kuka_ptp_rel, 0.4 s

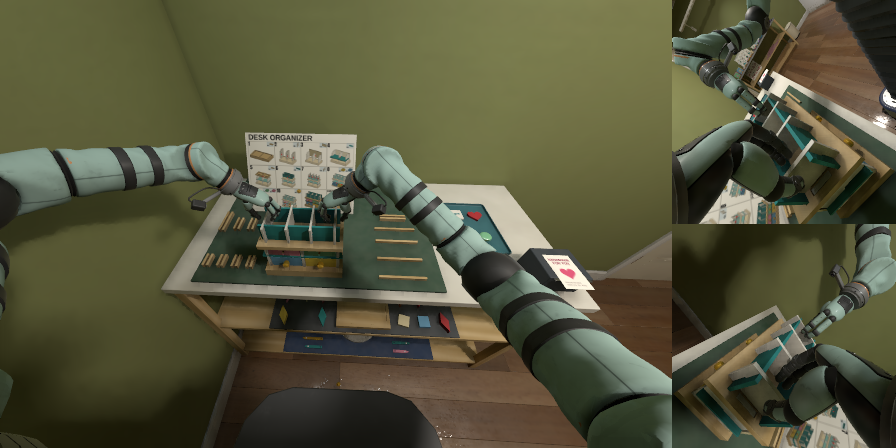R joints 62 17 -32 75 94 -95 -16, 540 23 1015, 17 0 -98, 1 100 0, 25, tips 13 21 104, 18 58 105, 4 58 105. L joints 90 65 -98 83 -53 54 83, 539 214 1015, 17 -1 -98, 1 100 0, 24, tips 13 -21 104, 17 -58 105, 3 -58 105. Torso joints 311. Base. Camera 108 4 1442, 69 3 -72, 4 -100 0

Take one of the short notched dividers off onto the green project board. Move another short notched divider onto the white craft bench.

R: PTP_REL {A1 -0.77, A2 -0.30, A3 -0.17, A4 -0.41, A5 -0.86, A6 0.92, A7 -1.09}
R: GRIP(25.0)
L: PTP_REL {A1 -0.95, A2 -0.33, A3 0.06, A4 -0.28, A5 0.14, A6 -0.68, A7 -0.45}
L: GRIP(24.7)
